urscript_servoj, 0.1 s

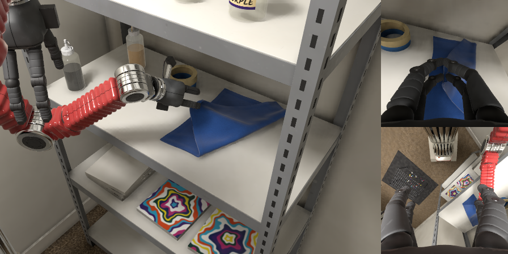R joints 119 15 -79 103 121 -100 3, 339 14 1323, 0 0 -100, 0 100 0, 126, tips 18 -74 147, 18 74 147, -18 74 147, -18 -74 147. L joints 27 7 -12 104 -24 -86 146, 638 312 1049, 69 44 -57, 66 -70 25, 0, tips 18 2 147, 18 -6 148, -18 -7 147, -18 9 147. Torso joints 547. Camera 516 -510 1669, 10 74 -66, 99 -13 0
servoj([2.0775, 0.2636, -1.3789, 1.7930, 2.1148, -1.7527, 0.0557]) # right
rq_move(0) # right
set_thumb([0.018, -0.074, 0.147]) # right
set_index([0.018, 0.074, 0.147]) # right
set_middle([-0.018, 0.074, 0.147]) # right
set_ring([-0.018, -0.074, 0.147]) # right
servoj([0.4700, 0.1258, -0.2107, 1.8065, -0.4202, -1.4923, 2.5418]) # left
rq_move(255) # left
set_thumb([0.018, 0.002, 0.147]) # left
set_index([0.018, -0.006, 0.148]) # left
set_middle([-0.018, -0.007, 0.147]) # left
set_ring([-0.018, 0.009, 0.147]) # left
set_torso([0.547])

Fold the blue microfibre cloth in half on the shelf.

servoj([2.0775, 0.2640, -1.3791, 1.7919, 2.1144, -1.7535, 0.0545]) # right
servoj([0.4054, 0.1413, -0.2033, 1.8659, -0.4313, -1.4897, 2.5611]) # left
set_thumb([0.018, -0.033, 0.120]) # left
set_index([0.018, 0.043, 0.104]) # left
set_middle([-0.018, 0.039, 0.107]) # left
set_ring([-0.018, -0.039, 0.107]) # left
